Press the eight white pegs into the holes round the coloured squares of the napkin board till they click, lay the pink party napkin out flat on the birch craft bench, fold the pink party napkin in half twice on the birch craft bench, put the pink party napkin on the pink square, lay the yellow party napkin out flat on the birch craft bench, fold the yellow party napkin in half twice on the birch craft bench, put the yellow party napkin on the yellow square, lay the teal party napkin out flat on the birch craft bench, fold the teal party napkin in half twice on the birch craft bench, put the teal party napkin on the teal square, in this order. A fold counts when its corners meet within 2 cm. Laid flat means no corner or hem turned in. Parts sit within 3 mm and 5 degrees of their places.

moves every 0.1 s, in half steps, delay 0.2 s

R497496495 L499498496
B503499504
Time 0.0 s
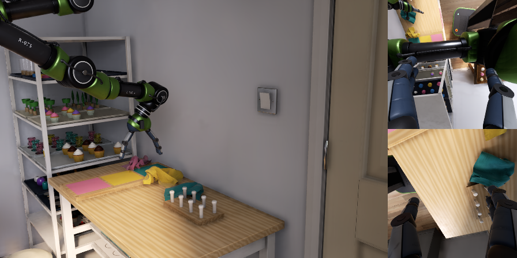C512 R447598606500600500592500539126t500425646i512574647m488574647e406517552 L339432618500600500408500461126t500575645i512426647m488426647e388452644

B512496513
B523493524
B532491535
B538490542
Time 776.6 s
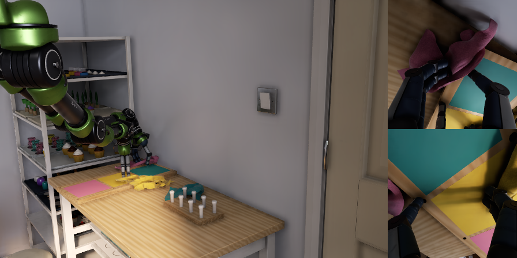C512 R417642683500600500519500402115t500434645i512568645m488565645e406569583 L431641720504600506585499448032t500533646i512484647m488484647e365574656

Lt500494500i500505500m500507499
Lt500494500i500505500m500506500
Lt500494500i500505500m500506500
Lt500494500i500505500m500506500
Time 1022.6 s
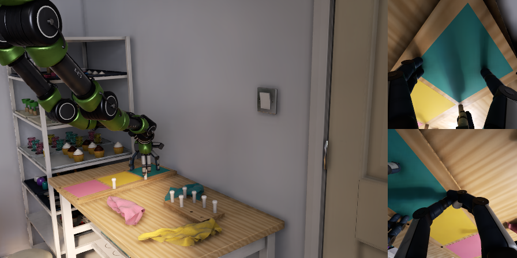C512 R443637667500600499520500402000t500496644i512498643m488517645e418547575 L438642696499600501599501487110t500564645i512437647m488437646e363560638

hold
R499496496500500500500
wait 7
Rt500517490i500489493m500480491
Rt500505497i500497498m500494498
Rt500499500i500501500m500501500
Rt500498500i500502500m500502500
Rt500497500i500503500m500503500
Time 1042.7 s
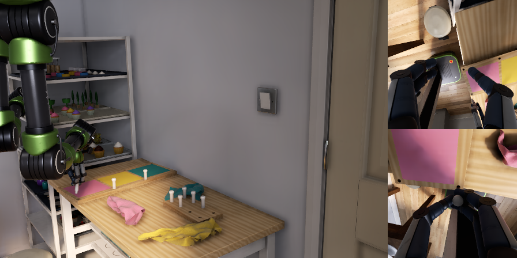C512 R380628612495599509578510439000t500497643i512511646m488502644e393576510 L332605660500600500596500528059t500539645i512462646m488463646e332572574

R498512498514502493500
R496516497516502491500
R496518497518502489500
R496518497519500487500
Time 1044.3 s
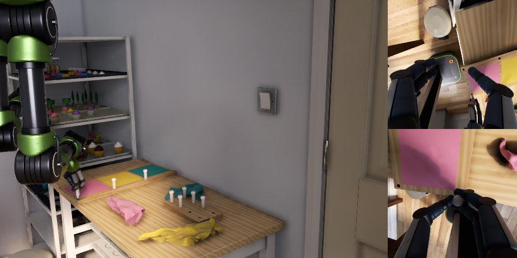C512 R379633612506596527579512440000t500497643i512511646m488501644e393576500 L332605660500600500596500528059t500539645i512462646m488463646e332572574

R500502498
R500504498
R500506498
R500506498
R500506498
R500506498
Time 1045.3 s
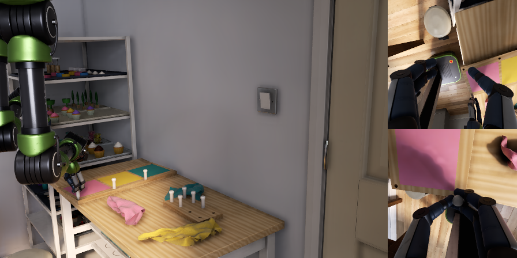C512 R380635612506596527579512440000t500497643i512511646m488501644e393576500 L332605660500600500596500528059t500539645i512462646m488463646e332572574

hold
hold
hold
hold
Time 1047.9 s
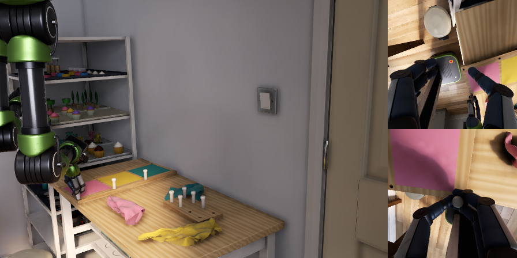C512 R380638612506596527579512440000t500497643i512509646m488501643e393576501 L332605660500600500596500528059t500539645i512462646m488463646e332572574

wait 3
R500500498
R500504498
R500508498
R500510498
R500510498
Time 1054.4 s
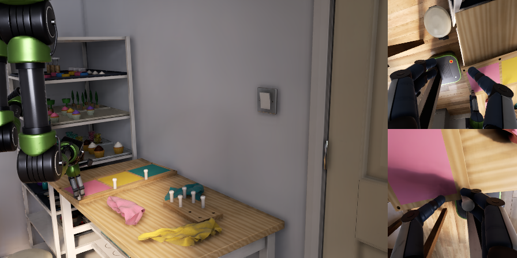C512 R380640614504598518555513417026t500478645i512523646m488519645e394576504 L331605660500600500596500528059t500539645i512462646m488463646e332572574

R507514493491480515500i500489498
Rm500540500
Rm500520500
Ri500501500m500475500
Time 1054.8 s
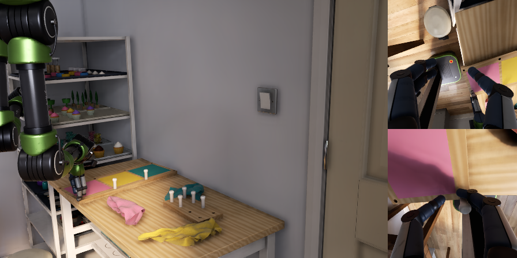C512 R381641613493599512562513423037t500478645i512514645m488549649e393576507 L332605660500600500596500528059t500539645i512462646m488463646e332572574

R498500498i500503501m500464499
Ri500505502m500467498
Ri500507502m500481498
Ri500509503m500481497
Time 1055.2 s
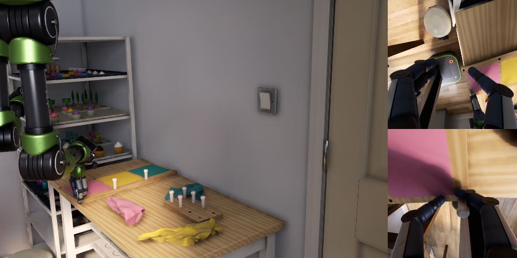C512 R381642613492599511563514424030t500478645i512512644m488538649e393576508 L332605660500600500596500528059t500539645i512462646m488463646e332572574

Rt500494500i500518503m500486497
R498496500t500487500i500528503m500492497
R500492500i500532502m500492496
R502492498i500530502m500491496
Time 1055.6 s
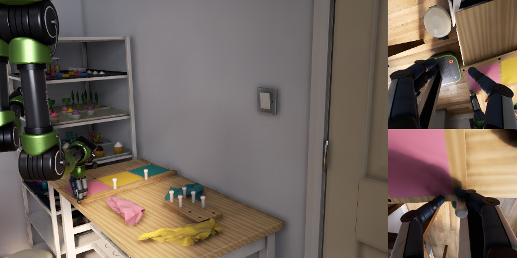C512 R381642613492599511564514424033t500475645i512515644m488536649e393576508 L332605660500600500596500528059t500539645i512462646m488463646e332572574

R505494497i500523500m500496498
Ri500504500
R502494498i500491500m500500501
Ri500487500m500504501
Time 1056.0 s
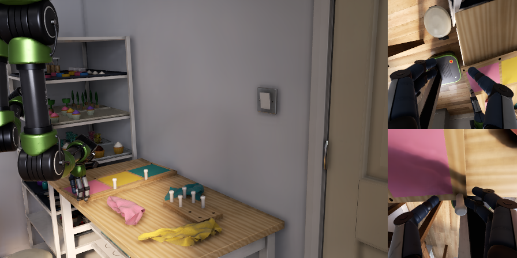C512 R382640613492599511564514424056t500465645i512547646m488529645e393576508 L332605660500600500596500528059t500539645i512462646m488463646e332572574

Rm500505501
Ri500495500m500504501
hold
R500494498500498500500
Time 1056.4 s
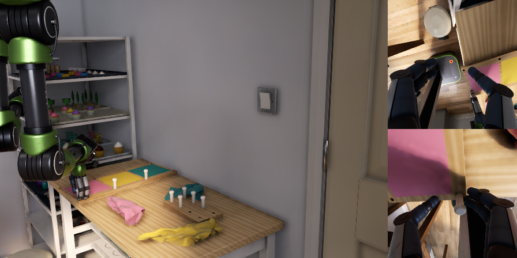C512 R382640612492599511563514424052t500465645i512535646m488532646e393576507 L332605660500600500596500528059t500539645i512462646m488463646e332572574

R501486496496496497500
R501476496495494495500
R499468494491490492500
R500462492489488492500
R502458492487486491500
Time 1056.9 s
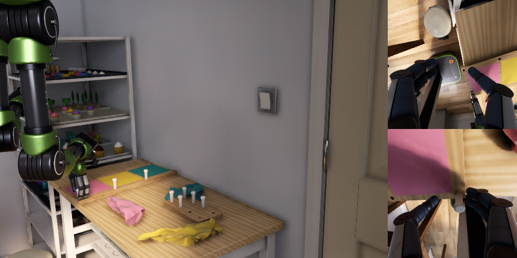C512 R382638612493599510565512425052t500465645i512534646m488534647e393576508 L332605660500600500596500528059t500539645i512462646m488463646e332572574

R501462494487488491500
R503468496489490492500
R501478496
R501486496
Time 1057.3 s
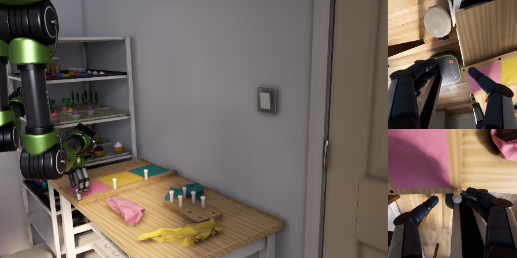C512 R382632611497600503571504429052t500465645i512534646m488534647e393576511 L332605660500600500596500528059t500539645i512462646m488463646e332572574

hold
hold
hold
R500506498t500504500i500496500m500496500
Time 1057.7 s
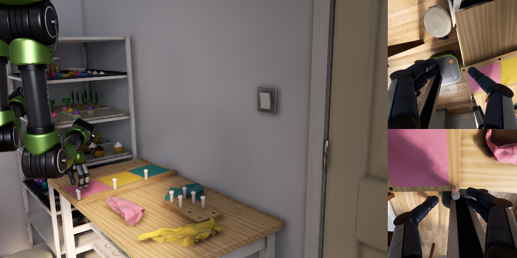C512 R383629611499600500573501431052t500465645i512534646m488534647e393576512 L332605660500600500596500528059t500539645i512462646m488463646e332572574

R498510498t500511500i500489500m500489500
R498516498t500504500i500497500m500497500
R498520498498498498500t500502500i500498500m500498500
R498520498t500501500i500499500m500499500
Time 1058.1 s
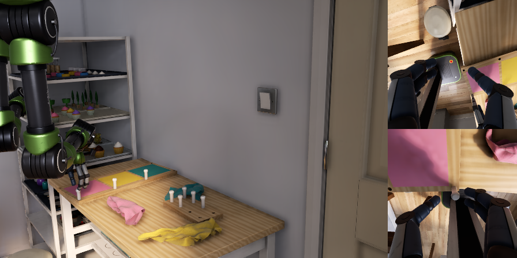C512 R383630611499600500573501431041t500471645i512528646m488528647e393576512 L332605660500600500596500528059t500539645i512462646m488463646e332572574

R498516498t500507498i500494499m500494499
Rt500503500i500497500m500497500
Ri500499500m500499500
Rt500505499i500496499m500496499
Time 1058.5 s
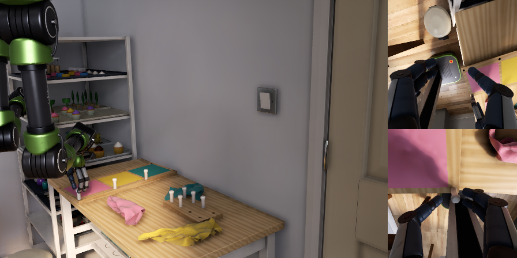C512 R382633610500600499573499432034t500474645i512526646m488525646e393576512 L332605660500600500596500528059t500539645i512462646m488463646e332572574

Rt500502500i500498500m500498500
Rt500504500i500497500m500497500
Rt500499501i500500501m500500501
Rt500503500i500498500m500498500
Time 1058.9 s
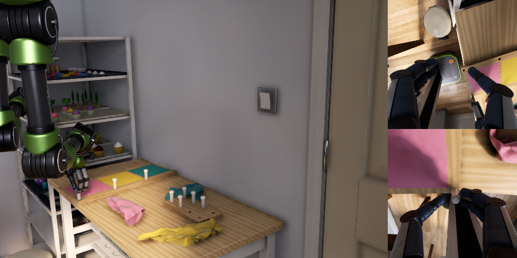C512 R382633610500600500573499432028t500477645i512523646m488522646e393576512 L332605660500600500596500528059t500539645i512462646m488463646e332572574

Rt500504500i500496500m500496500
Rm500495500
Rt500504500i500496500
Rt500504500i500496500m500501500
Ri500496501
Rt500504501i500496501
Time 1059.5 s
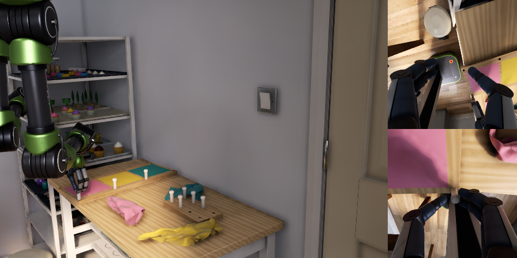C512 R382633610500600500573499432021t500481645i512519646m488519647e393576512 L332605660500600500596500528059t500539645i512462646m488463646e332572574

Rt500504500i500496500
Rt500504500i500494500
Rt500505500i500494500
Rt500504500i500499499
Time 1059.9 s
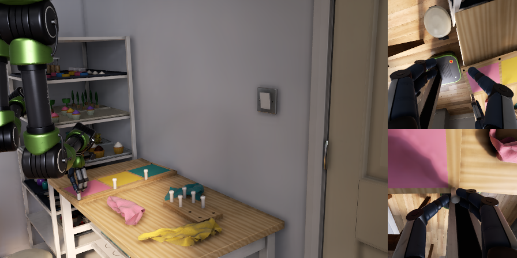C512 R382633610500600500573499432015t500486645i512515647m488521647e393576512 L332605660500600500596500528059t500539645i512462646m488463646e332572574

Rt500501500i500498499
Rt500505497i500493497m500495499
Rt500511494i500489496m500490497
Rt500512494i500487495m500489497
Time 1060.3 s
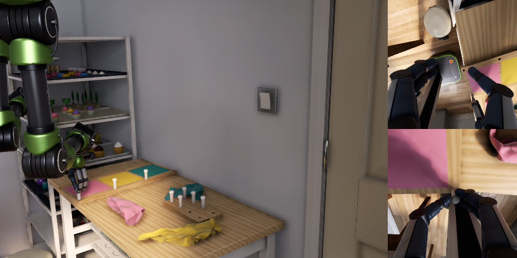C512 R382633611500600500573499432011t500489646i512513647m488521647e393576512 L332605660500600500596500528059t500539645i512462646m488463646e332572574

Rt500509496i500492497m500492498
R498498498i500495498
Ri500500501m500491497
Rt500509496i500502501m500490496
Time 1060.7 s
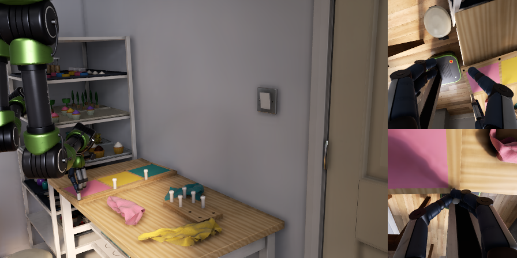C512 R382633611500600500573499432004t500491644i512504644m488520646e393576512 L332605660500600500596500528059t500539645i512462646m488463646e332572574

hold
hold
hold
hold
hold
Rt500508497i500501501m500488496
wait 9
Rt500505498i500497499m500490497
Rt500506497i500496498m500489496
Rt500507497i500496498m500488496
Rt500505498i500499499m500490497
Rt500503499i500501501m500491498
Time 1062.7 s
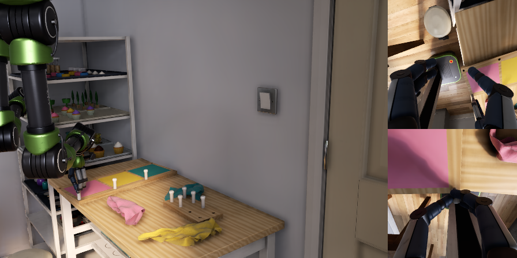C512 R382633610500600500573499432003t500492644i512503644m488520646e393576512 L332605660500600500596500528059t500539645i512462646m488463646e332572574

hold
Rm500491497
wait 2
Rt500505498i500499499m500491497
Rt500506497i500498498m500489496
Rt500508496i500497498m500488496
Rt500504498i500501500m500491497
Rt500503499
Rt500504499i500501501
Rt500506498i500499500m500489497
Rt500508497i500498499m500488496
hold
Ri500497499
Ri500498500
R500500502
R501500504
R501500506
R503500507
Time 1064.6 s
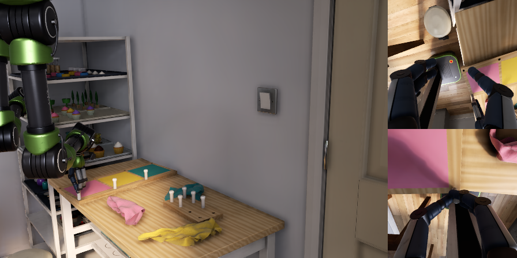C512 R382633611500600500573499432002t500492644i512502644m488520646e393576513 L332605660500600500596500528059t500539645i512462646m488463646e332572574

R501500506
hold
Rt500509496i500497499m500487496
Rt500511495i500496498m500485495
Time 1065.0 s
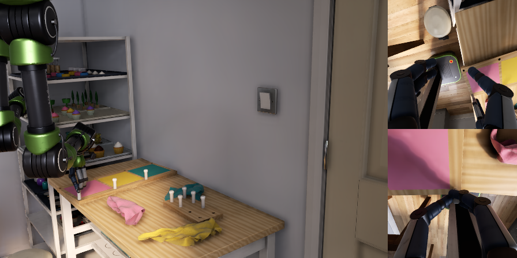C512 R383633612500600499573499432002t500492645i512502644m488520646e393576514 L332605660500600500596500528059t500539645i512462646m488463646e332572574

Rt500512494i500495497m500484494
hold
Rt500512494
hold
Rt500506497i500498499m500492497
Rt500499500i500500501m500499500
Rt500498500i500502500m500501500
Rt500497500i500503500m500502500
Rt500497500i500505500m500504500
Rt500490500i500515501m500508500
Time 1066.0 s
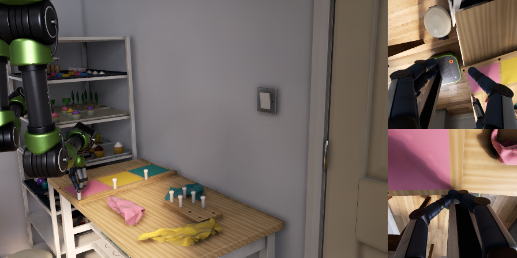C512 R383633612500600499573499432004t500490645i512501643m488521646e393576514 L332605660500600500596500528059t500539645i512462646m488463646e332572574

Rt500485501i500526503m500515500
Ri500528503m500510500
Rt500491500m500504500
Rt500496500i500506501m500497500
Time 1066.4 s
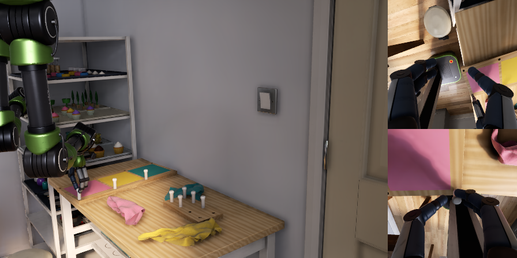C512 R383633612500600500573499432028t500479645i512517645m488531646e393576514 L332605660500600500596500528059t500539645i512462646m488463646e332572574

Ri500498501m500494500
Rm500493500
hold
hold
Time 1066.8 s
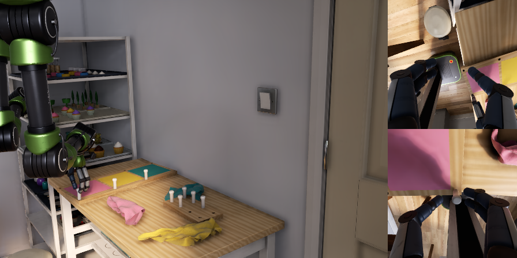C512 R383633612500600500573499432039t500473645i512528646m488530646e393576514 L332605660500600500596500528059t500539645i512462646m488463646e332572574

Ri500499500
hold
R500496498
R501480496
R501460496
R507436493
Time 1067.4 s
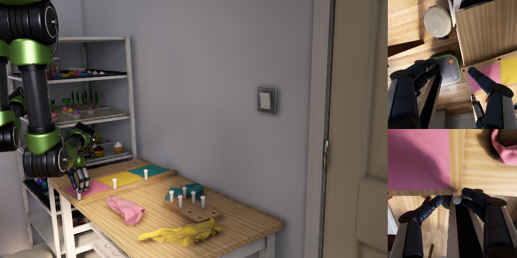C512 R383633612500600500573499432036t500473645i512526647m488526646e393576514 L332605660500600500596500528059t500539645i512462646m488463646e332572574

R520422492
R544430484500504500500
R567448479500508500500
R585470472500510500500
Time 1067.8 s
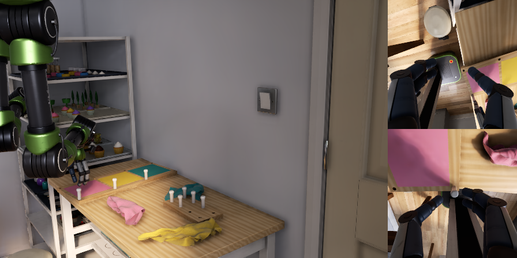C512 R384625611500600500573500432036t500473645i512526647m488526646e393576514 L332605660500600500596500528059t500539645i512462646m488463646e332572574

R592484469500510500500
R594490468500510500500
R594490468500510500500
R596490470500510500500
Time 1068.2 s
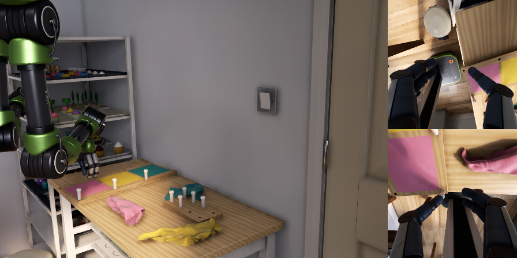C512 R397618608500600500570500428036t500473645i512526647m488526646e393576511 L332605660500600500596500528059t500539645i512462646m488463646e332572574

R595492474498510498500
R597492474498510498500
R597492474498510498500
R599494473500510500500
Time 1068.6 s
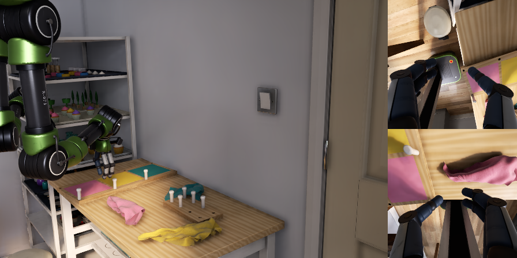C512 R413616603499600500565501424036t500473645i512526647m488526646e393576511 L332605660500600500596500528059t500539645i512462646m488463646e332572574

R600494471500510500500
R599494473500510498500
R595492474500510498500
R594494476500510498500
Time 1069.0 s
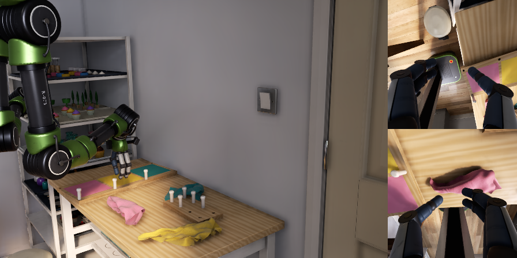C512 R429615599499600500561501421036t500473645i512526647m488526646e395576514 L332605660500600500596500528059t500539645i512462646m488463646e332572574

R596496476498512498500
R598498477498512500500
R598498477498510500500
R598500479500510500500
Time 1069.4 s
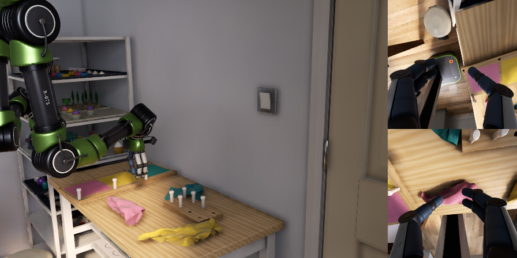C512 R446615595499600501556501417036t500473645i512526647m488526646e399576518 L332605660500600500596500528059t500539645i512462646m488463646e332572574

R598502479500510498500
R598502477500510498500
R600500477500510498500
R600500479500510498500
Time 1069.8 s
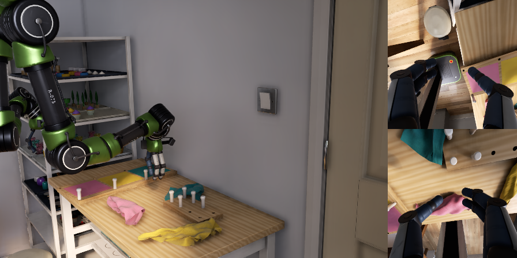C512 R463615592499600500551501414036t500473645i512526647m488526646e407575523 L332605660500600500596500528059t500539645i512462646m488463646e332572574

R600500481498510500500
R600502481498510500500
R600502479500510498500
R598502479500512498500
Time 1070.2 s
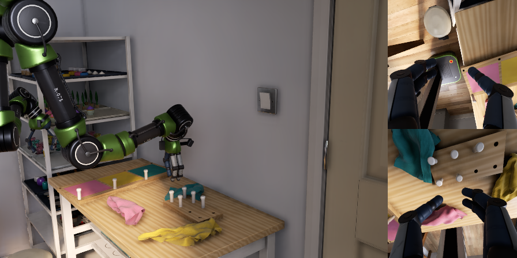C512 R480615589499600500546501411036t500473645i512526647m488526646e416572526 L332605660500600500596500528059t500539645i512462646m488463646e332572574

R594506478500512498500
R581524481
R566544485500506498500
R541554490
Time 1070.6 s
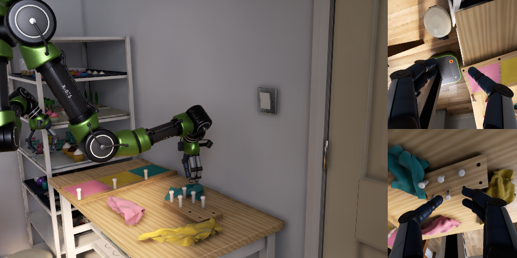C512 R497616586499600500540501408036t500473645i512526647m488526646e428568529 L332605660500600500596500528059t500539645i512462646m488463646e332572574

R517552495
R503534496
hold
hold
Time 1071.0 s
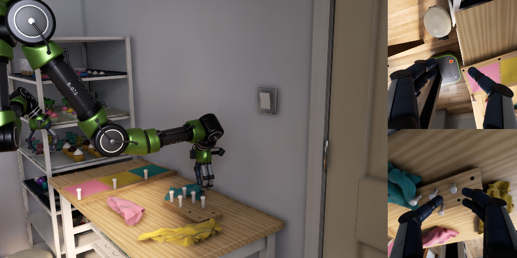C512 R506624584499600500537501407036t500473645i512526647m488526646e434565531 L332605660500600500596500528059t500539645i512462646m488463646e332572573

R498500500
hold
hold
hold
hold
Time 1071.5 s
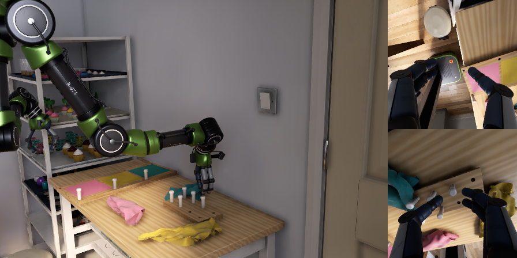C512 R505626584500600500537500407036t500473645i512526647m488526646e434565531 L332605660500600500596500528059t500539645i512462646m488463646e332572573

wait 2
R496508499
R494520499
R490534498500502502500
R490542498
R492540498
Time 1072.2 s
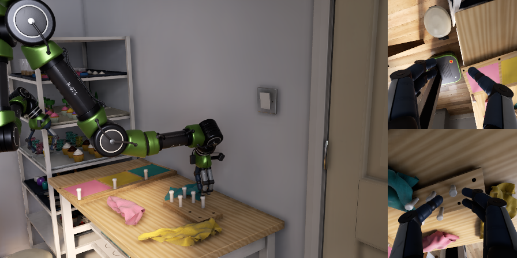C512 R505629584500600500537500407036t500473645i512526647m488526646e434565531 L332605660500600500596500528059t500539645i512462646m488463646e332572573

R492532498498500500500
hold
R496508499
hold
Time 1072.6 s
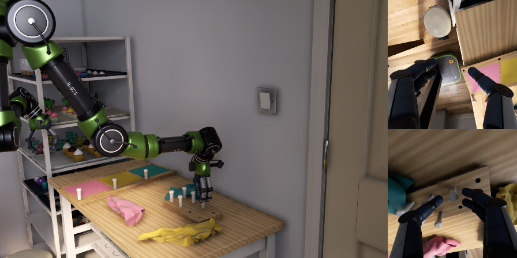C512 R504635584499600500537500407036t500473645i512526647m488526646e434565531 L332605660500600500596500528059t500539645i512462646m488463646e332572573

hold
hold
R500498500t500504500i500495500m500497500
R502498500m500496500
Rt500504500i500495500
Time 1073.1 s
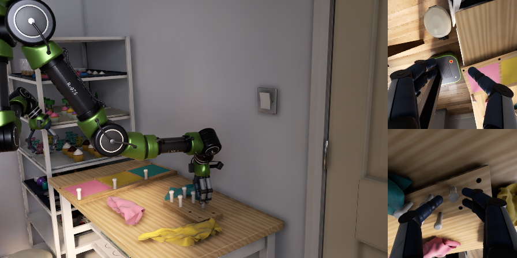C512 R504636584499600499537500407036t500473645i512526647m488526646e434565531 L332605660500600500596500528059t500539645i512462646m488463646e332572573

Rt500504500i500495500m500496500
Rt500504500i500495500m500496500
Rt500504500i500495500m500496500
Rt500504500i500495500m500496500
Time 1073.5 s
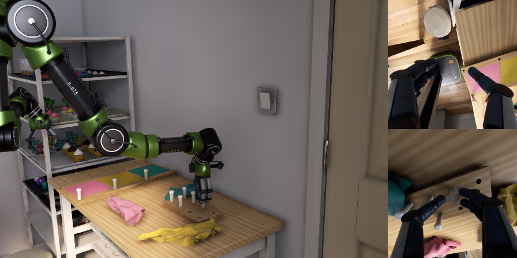C512 R504636584499600499537500407025t500478645i512520647m488522646e434564531 L332605660500600500596500528059t500539645i512462646m488463646e332572573

Rt500504500i500495500m500496500
Rt500504501i500495500m500496501
Rt500504501i500495500m500496501
Rt500499500i500499500m500496500
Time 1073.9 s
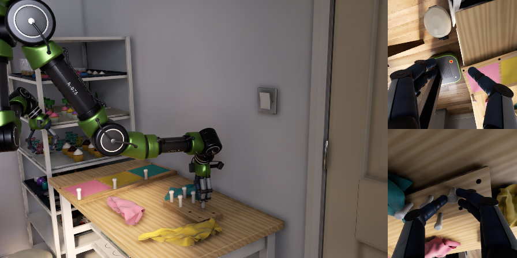C512 R504636584499600499537500407016t500483645i512514647m488517646e434564531 L332605660500600500596500528059t500539645i512462646m488463646e332572573

Rt500499500m500494500
Rm500494500
Rm500494500
Rm500494500
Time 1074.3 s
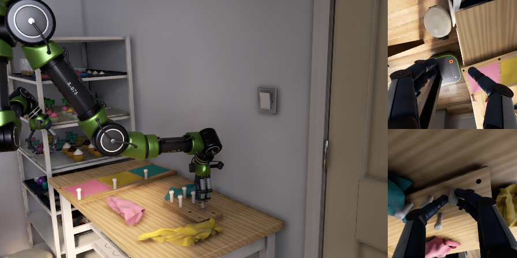C512 R504636584499600499537500407012t500484646i512512647m488512647e434564531 L332605660500600500596500528059t500539645i512462646m488463646e332572573

Rt500502499i500498499m500498499
Rt500509497i500493498m500495498
Rt500504500i500496500m500497500
Rt500501500i500499500m500499500
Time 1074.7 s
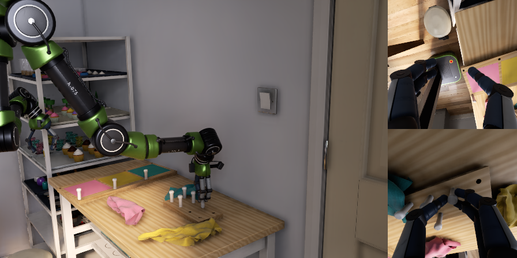C512 R504636584499600499537500407008t500484646i512512647m488507647e434564531 L332605660500600500596500528059t500539645i512462646m488463646e332572573

Rt500505497i500494497m500494497
Rt500513494i500489495m500490495
Rt500515492i500487494m500489494
Rt500513494m500491496
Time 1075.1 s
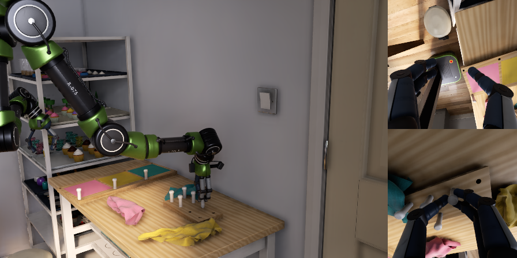C512 R504636584499600499537500407003t500487645i512510646m488504646e434564531 L332605660500600500596500528059t500539645i512462646m488463646e332572573

Rt500513494i500487494
Rt500512495i500486494
R498498500
R498496500t500507498i500490496m500498499
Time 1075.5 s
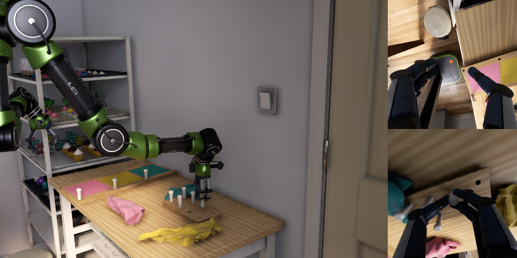C512 R504636584499600499537500407000t500490643i512510646m488501644e434564531 L332605660500600500596500528059t500539645i512462646m488463646e332572573

R498488500t500506498
R498478500t500506498i500491496
R498466500t500505498i500492497m500499500
R498460500
